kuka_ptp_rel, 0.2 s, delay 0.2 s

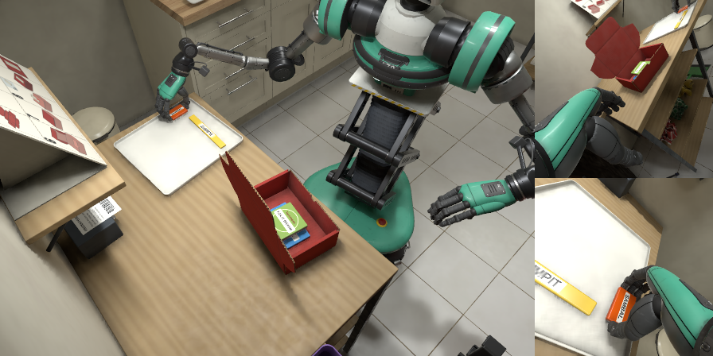R joints 22 29 38 88 31 -84 -26, 470 -576 844, -1 0 -100, 99 -16 -1, 60, tips 16 10 125, 21 85 126, 4 86 125, -13 85 122, -27 82 109. L joints 6 50 28 116 92 -84 -36, 433 333 988, 17 -19 -97, -62 75 -25, 83, tips 15 2 124, 21 -96 126, 4 -95 126, -12 -96 121, -28 -97 106. Torso joints 234. Base. Camera 1070 293 1785, -47 -38 -80, -60 80 -3

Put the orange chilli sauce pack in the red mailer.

R: PTP_REL {A1 0.41, A2 0.36, A3 -0.20, A4 0.17, A5 0.08, A6 -0.60, A7 0.35}
R: GRIP(45.7)
L: PTP_REL {A1 0.10, A2 0.06, A3 -0.15, A4 -0.01, A5 -0.04, A6 0.06, A7 0.07}
L: GRIP(83.4)
